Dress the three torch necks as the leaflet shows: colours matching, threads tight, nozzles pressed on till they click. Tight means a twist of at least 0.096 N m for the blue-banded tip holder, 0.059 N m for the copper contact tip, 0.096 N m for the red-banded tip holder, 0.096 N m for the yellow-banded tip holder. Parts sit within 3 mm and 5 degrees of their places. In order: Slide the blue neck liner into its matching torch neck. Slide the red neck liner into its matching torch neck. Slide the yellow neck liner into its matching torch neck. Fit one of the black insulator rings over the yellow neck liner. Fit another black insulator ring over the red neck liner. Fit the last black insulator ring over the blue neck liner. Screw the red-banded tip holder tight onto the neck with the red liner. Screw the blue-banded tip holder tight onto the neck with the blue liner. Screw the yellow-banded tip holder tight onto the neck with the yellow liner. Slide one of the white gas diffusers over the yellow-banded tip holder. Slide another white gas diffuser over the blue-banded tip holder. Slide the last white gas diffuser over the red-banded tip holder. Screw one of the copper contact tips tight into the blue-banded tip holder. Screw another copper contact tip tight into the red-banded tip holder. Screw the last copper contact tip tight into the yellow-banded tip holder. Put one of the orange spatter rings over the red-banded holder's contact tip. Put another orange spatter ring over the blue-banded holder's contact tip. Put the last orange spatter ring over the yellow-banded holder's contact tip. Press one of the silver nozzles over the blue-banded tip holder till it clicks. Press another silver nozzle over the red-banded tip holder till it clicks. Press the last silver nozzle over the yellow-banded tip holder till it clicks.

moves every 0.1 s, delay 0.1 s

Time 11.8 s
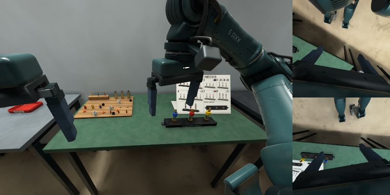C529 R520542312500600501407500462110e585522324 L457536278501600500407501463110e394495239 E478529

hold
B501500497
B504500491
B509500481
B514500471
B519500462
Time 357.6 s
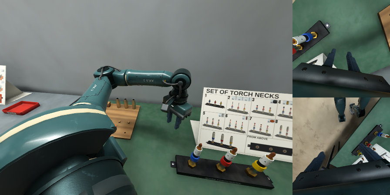C531 R584539240501600500435500576110e617520182 L530588336501600500441501581035e460541356 E550532

L446509518500488501500
L446509517500488500500
L446509517500488500500
L446509516499488501500
L446509517499487501500
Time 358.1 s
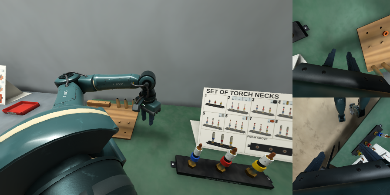C531 R584539240501600500435500576110e617520182 L501593346501600500425500566035e428544344 E550532

L446509517500487501500
L447509517500488500500
L447509517500488500500
L446510517500488500500
L447511517500487501500e477499464
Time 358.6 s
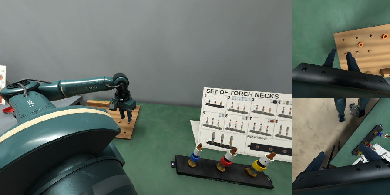C531 R584540240501600500435500576110e617520182 L472597355501600500412501547035e406543323 E550532

L454515514500487501500e483503471
L465518511501489500500e490501479
L479518507501493500500
L493515503
L500509500
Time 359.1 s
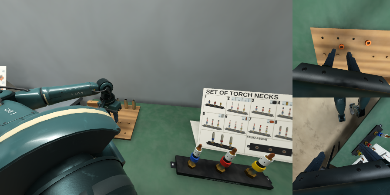C531 R584540240501600500435500576110e617520182 L454607360501600500405500530035e398544309 E550532

hold
hold
hold
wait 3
L500507500
L500514500
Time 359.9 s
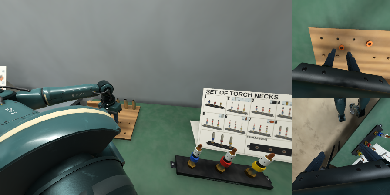C531 R584540240501600500435500576110e617520182 L454608360500600501405500530035e398544310 E550532

L500517500
L500517500
L500515500
L500513500
L500509500
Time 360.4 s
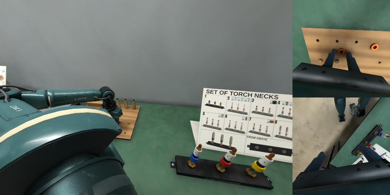C531 R584540240501600500435500576110e617520182 L454617360500600500405500530035e399543312 E550532

L500505500
L500502499
Le500504500
L500500500499500500500
hold
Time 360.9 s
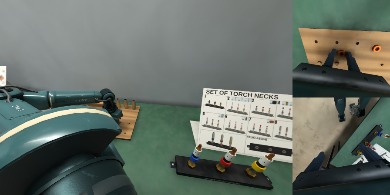C531 R584540240501600500435500576110e617521182 L454619360500600500405500530035e399544312 E550532

hold
L500500500500500500474
hold
hold
hold
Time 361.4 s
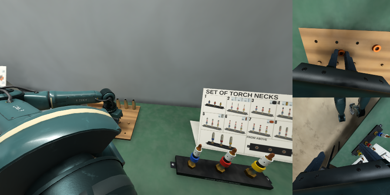C531 R584541240501600500435500576110e617521182 L454619360500600500405500530020e399544312 E550532

L500499500
L500493500
L500486500
L500480500
L500477500
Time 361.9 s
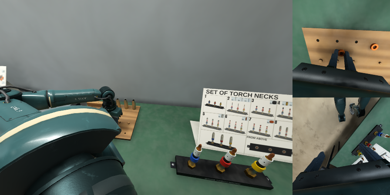C531 R584541240501600500435500576110e617521182 L454614360500600500405500530020e399544311 E550532

L500481500
L500487500
L500494500
hold
hold
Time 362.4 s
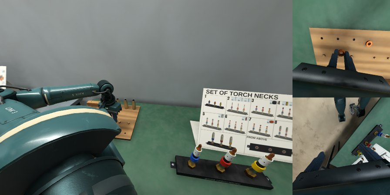C531 R584541240501600500435500576110e617521182 L454608360500600500405500531020e398543310 E550532

L510497496e501505504
L521494490
L533490484
L541488480
L546486478
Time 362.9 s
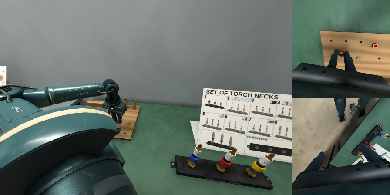C531 R584540240501600500435500576110e617520182 L464604355500600500405500530020e400544313 E550532

L547486477500500500500
L547486477
L548486477
L548486477
L547486477
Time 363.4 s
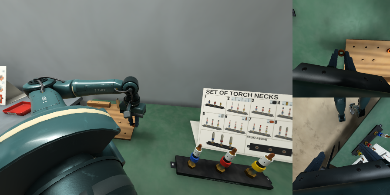C531 R584540240501600500435500576110e617520182 L489597344500600500405500530020e413544332 E550532

L547486478
L547486478
Re500500499 L547486478e557493529
L548486478500500500500
L547486478
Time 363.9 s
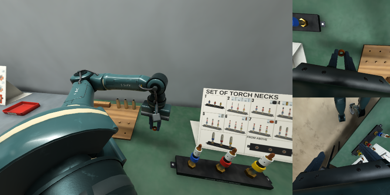C531 R584540240501600500435501576110e617520182 L515590332500600500405500530020e439543350 E550532

L547487478
L548486478
L549486478e561489501
L548486478e557486496
L547486478
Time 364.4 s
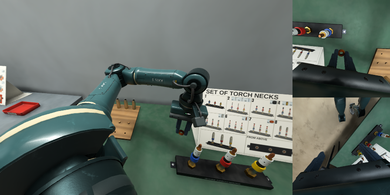C531 R584540240501600500435501576110e617520182 L540582320499600500405499530020e472538356 E550532

L548486478501500499500
L548486478
L549487478
L547488478
L541495481
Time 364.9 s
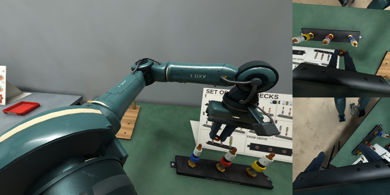C531 R584540240501600500435501576110e617520182 L565575308499600500405499530020e500532349 E550532

L533503485
L519510492
L506512498
L500508501
hold
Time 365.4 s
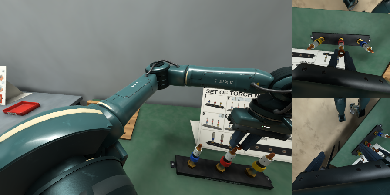C531 R584540240501600500435500576110e617520182 L576577303500600500405500530020e513532342 E550532

L500500500
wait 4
L501506500
L501511500
L501514500
L500514500
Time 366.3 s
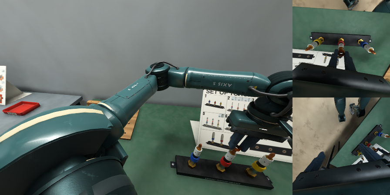C531 R584540240501600500435500576110e617520182 L577580303500600500405500530020e513534342 E550532

L500512500
L500510501
L500507500
L500505500500500500515
hold
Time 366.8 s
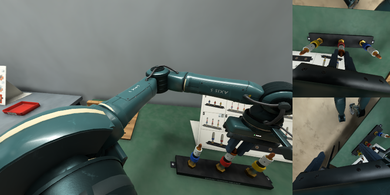C531 R584540240501600500435500576110e617520182 L577586303500600500405500530020e513537342 E550532

hold
hold
hold
hold
L500488500500497500500
L498476501500495500500
